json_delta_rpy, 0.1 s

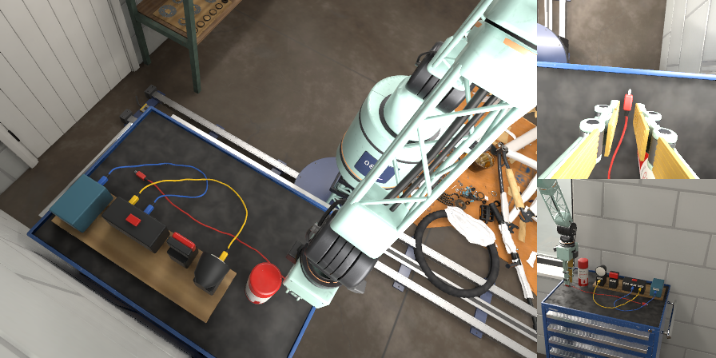R 643 -69 1008, -1 1 -100, 100 -7 -1, 24. Camera 832 -154 1825, -42 -12 -90, -49 86 12

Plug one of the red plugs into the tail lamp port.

{"arm": {"position": {"x": 0.7, "y": -0.6, "z": -5.8}}}
